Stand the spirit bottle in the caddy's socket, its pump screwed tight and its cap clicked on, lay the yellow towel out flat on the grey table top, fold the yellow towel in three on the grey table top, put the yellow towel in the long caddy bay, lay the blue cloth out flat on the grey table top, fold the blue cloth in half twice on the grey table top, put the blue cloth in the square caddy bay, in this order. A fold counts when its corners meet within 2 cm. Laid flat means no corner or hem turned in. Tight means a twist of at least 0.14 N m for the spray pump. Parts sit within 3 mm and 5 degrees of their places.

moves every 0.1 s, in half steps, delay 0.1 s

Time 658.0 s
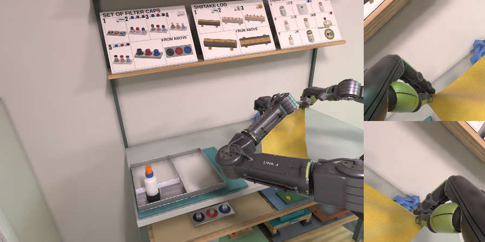C524 R635607508482588545468452582000t515542625i524549625m506550627r490543556l478542551e723604462 L584607492494588548511548413000t514457625i524450625m506452625r490457556l478458551e532606405

R487546541 L485544539
R488546542e489516500 L487544541
R487544541500500500500 L489544541500500500500
R488544539 L491544539
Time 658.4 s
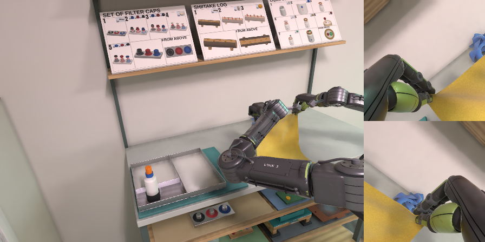C524 R631617517483588544468453582000t515542625i524549625m506550627r490543556l478542551e721608462 L581617501494588546511547412000t514457625i524450626m506452625r490457556l478458551e534610406

R488546539499500501500 L488548539
R488544539 L487548538500500500500e513514510
R488546539500500500500 L485546539
R489546538 L485542539500500500500
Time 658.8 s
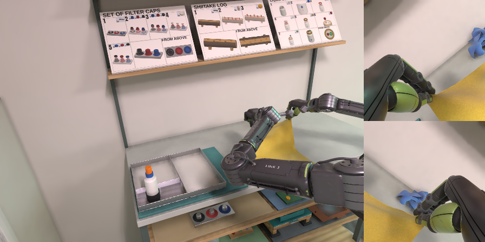C524 R629628526483589543468454583000t515542625i524549625m506550627r490543556l478542551e717612462 L578628510494589545511546412000t514457625i524450626m506452625r490457556l478458551e537614408

R489546538500500500500 L488544539
R488548539 L488546539500500500500
R487548538 L488548539
R489546538e469510502 L487548538
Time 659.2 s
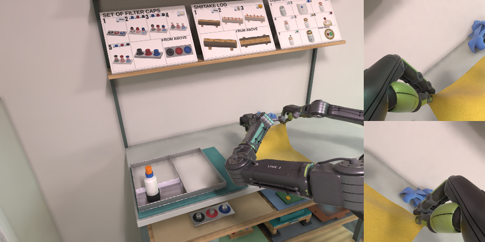C524 R626638535483589542467455583000t515542625i524549625m506550627r490543556l478542551e712616462 L575638520494589545511545412000t514457625i524450626m506452625r490457556l478458551e541618411

R489542541 L487546538
R487538541 L487542541
R487536538 L487538538
R488530534 L490532535
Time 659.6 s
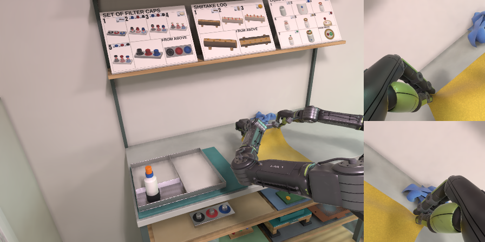C524 R623648545483589542467455583000t515542625i524549625m506550627r490543556l478542551e705619462 L572649529494589545511545411000t514457625i524450626m506452625r490457556l478458551e547621415

R491522528 L492522530
R494516520 L495514521
R496506510 L498506510
R499500501 L499498501
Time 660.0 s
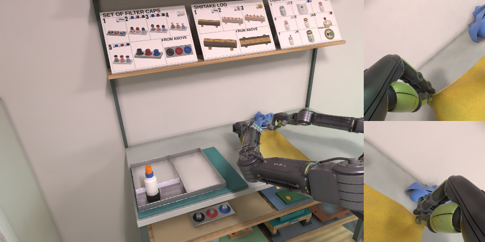C524 R621655551483589542467455583000t515542625i524549625m506550627r490543556l478542551e697620462 L570655536494589545511545411000t514457625i524450626m506452625r490457556l478458551e553621419

hold
hold
hold
hold
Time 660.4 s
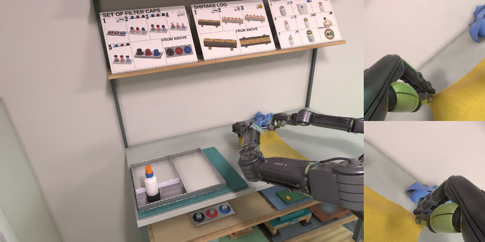C524 R620655552483589542467454583000t515542625i524549625m506550627r490543556l478542551e696620462 L570655536494589545511545412000t514457625i524450626m506452625r490457556l478458551e554621419

hold
hold
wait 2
R499498504 L499498501
R497498511 L497498506
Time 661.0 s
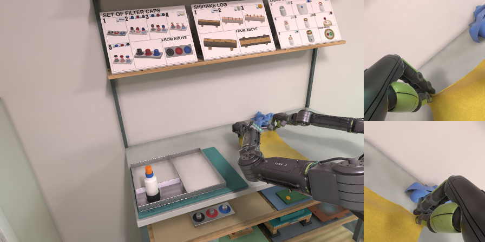C524 R620655552483589542467454583000t515542625i524549625m506550627r490543556l478542551e696620462 L570655536494589545511545412000t514457625i524450626m506452625r490457556l478458551e554621419

hold
L500498500
R500496497
hold
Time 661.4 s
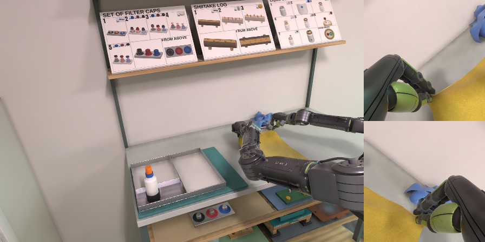C524 R620655554483589542467454583000t515542625i524549625m506550627r490543556l478542551e694619462 L569655538494589545511545412000t514457625i524450626m506452625r490457556l478458551e555621420

hold
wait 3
R503488492 L503488492e496490501
R506478486 L504478487
R507468479 L505468479
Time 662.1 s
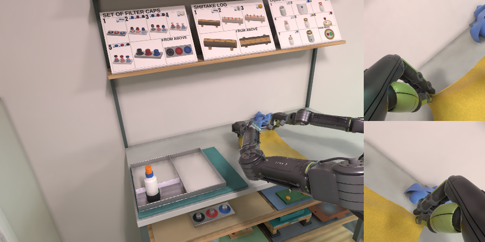C524 R620654553483589542467455583000t515542625i524549625m506550627r490543556l478542551e695619462 L570654537494589545511545412000t514457625i524450626m506452625r490457556l478458551e554620420

R510466473 L508464473
R510464468 L509460469
R512464463 L512462463
R513468456501500501500e535492499 L513466456503500500500
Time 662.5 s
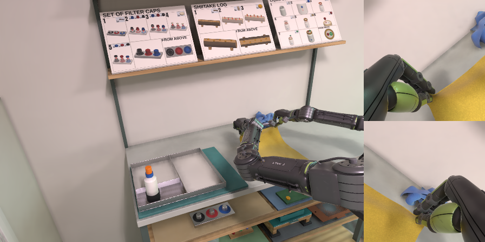C524 R622648548483589543467454583000t515542625i524549625m506550627r490543556l478542551e701618463 L571647532494589545511546412000t514457625i524450626m506452625r490457556l478458551e549618417

R514472451503500500500 L514470451
R514476448503500500500 L514474448503500500500
R514480445504500501500 L514482445504500501500
R514486445506500503500 L514490445506500500500
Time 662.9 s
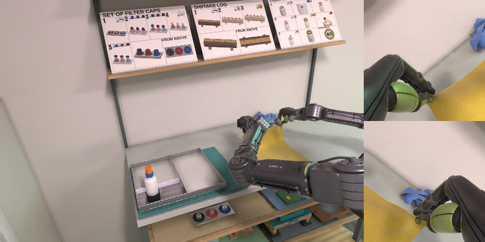C524 R624642539483588544468453582000t515542625i524549625m506550627r490543556l478542551e710617462 L574641523494588547511547413000t514457625i524450626m506452625r490457556l478458551e543619411

R514494445506500503500 L516496445507500502500
R515502446508500503500e533516488 L516502445510500502500e478518469
R518508447511500503500 L516508445513500502500
R518514447513500504500 L515514446513500502500
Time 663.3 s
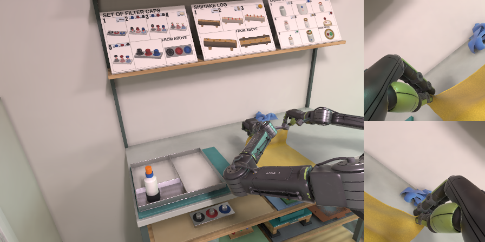C524 R627640527481585549469447579000t515542625i524549625m506550627r490543556l478542551e717621459 L577640511493585552511553416000t514457625i524450625m506452625r490457556l478458551e537623404

R516516448511500506500 L515516449513500502500
R512526449511500506500 L516526454511500503500
R513532454513500504500 L516534456511500503500
R512536458511500503500e520530475 L513538459513502502500
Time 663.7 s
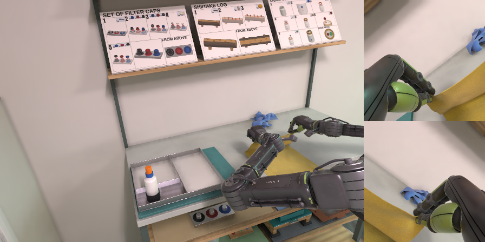C524 R631644516478580556471439574000t515542625i524549625m506550627r490543556l478542551e724628454 L580644500491580560511561421000t514457625i524450625m506453625r490457556l478458551e535630395

R513540465511500503500 L511542462513502502500
R509546469513500504500 L509546466513500502500e505534465
R508550473511500506500 L509548472513500502500
R507548479510500504500 L507546479510500502500m498515491
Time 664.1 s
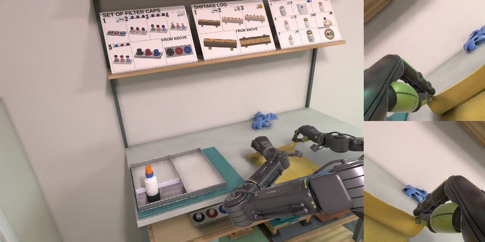C524 R633653509476573563473432568000t515542625i524549625m506550627r490543556l478542551e728635448 L582653493491574567509568427000t514457625i524450625m506453624r490457556l478458551e535638387

R504542485508500503500 L506542486508500500500
R503534489e500514489 L503534492506500500500
R502524493504500501500 L500526494504500501500
R503512497 L500514497
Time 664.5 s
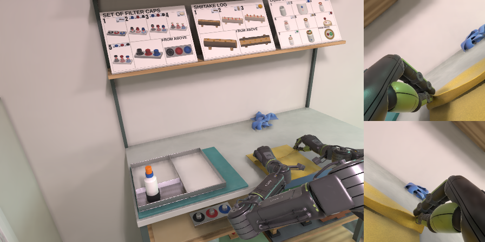C524 R634662505474569567475428564000t515542625i524549625m506550627r490543556l478542551e729641443 L584662490491569572509572431000t514457625i524451625m506453624r490457556l478458551e538644382

R500504497
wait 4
L500498500
hold
hold
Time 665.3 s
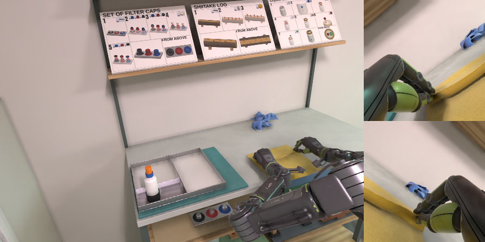C524 R634664505473568568475427564000t515542625i524549625m506550627r490543556l478542551e729642443 L583664490490569572509573432000t514457625i524451625m506453624r490457556l478458551e539645381

hold
R500486503497500500500 L500486503497500500500
R498474510494500497500 L497472508494500500500
R497462517490500496500 L494462517490500498500e488470528
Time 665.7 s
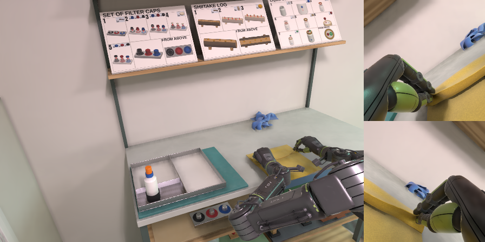C524 R634662506474569567475428565000t515542625i524549625m506550627r490543556l478542551e729641443 L583663491490570571509572431000t514457625i524451625m506453624r490457556l478458551e538645381

R493452521487500496500 L493454524487500498500
R490446530486500494500 L490446530484500498500
R490446535486500494500 L490444535484500498500
R488446542486500494500e478452538 L488444542484500498500
